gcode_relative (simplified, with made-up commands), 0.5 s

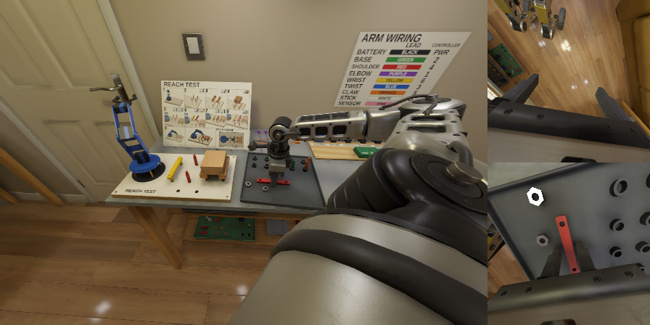R 295 -449 19, 0 0 -100, 58 -82 0, 30. L 236 327 343, 0 0 -100, 0 100 0, 110. Base. Head -48 40. Camera 97 -64 455, 51 -57 -64, -75 -67 0

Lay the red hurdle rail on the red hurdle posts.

T1 G91 G1 X0.4 Y1.1 Z19.0 A0.0 B0.1 C0.3 S0.0
